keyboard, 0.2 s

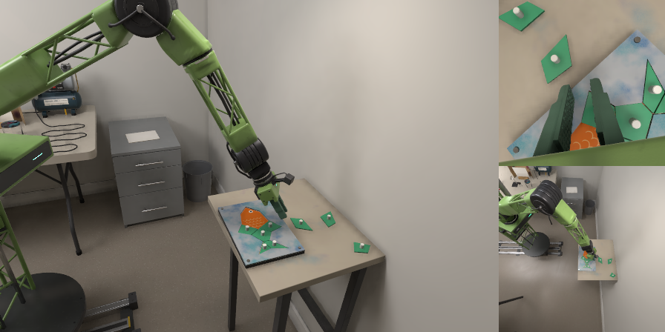R 150 637 815, 52 85 -10, -14 -3 -99, 22. Base. Camera 695, 3 49 87, 100 -6 0

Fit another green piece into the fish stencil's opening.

> d9 w4 i1 q7 j1
